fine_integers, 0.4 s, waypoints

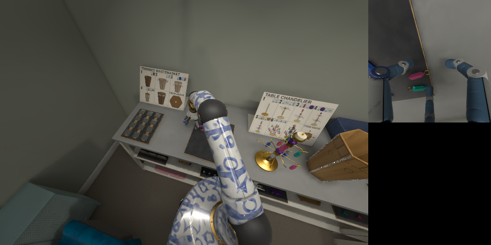R 551 307 883, 1 0 -100, 67 75 1, 75, tips 0 -46 146, 39 22 146, -40 23 147. Base. Head 20 52. Camera 10 177 1606, 58 21 -79, 34 -94 0
55055,30699,88251,11190,29286,64,7470,0,-4572,14637,3854,2249,14608,-3951,2298,14676,0,0,0,3480,9083

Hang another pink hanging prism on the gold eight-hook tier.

55069,28193,88170,1148,31369,30,5867,0,-3675,13832,3149,1833,13734,-3257,1821,13845,3,14,0,3475,9083
